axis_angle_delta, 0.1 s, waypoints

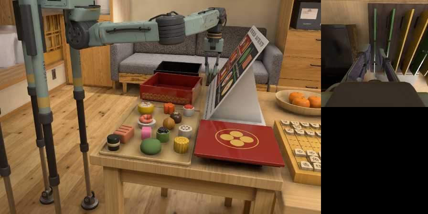R 716 258 802, 0 0 -100, 100 1 0, 21. Base. Camera 751 -1067 1133, -18 91 -37, 98 21 2

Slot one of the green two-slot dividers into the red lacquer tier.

position: 0.0 0.0 -1.1
base: 0.0 0.0 0.0
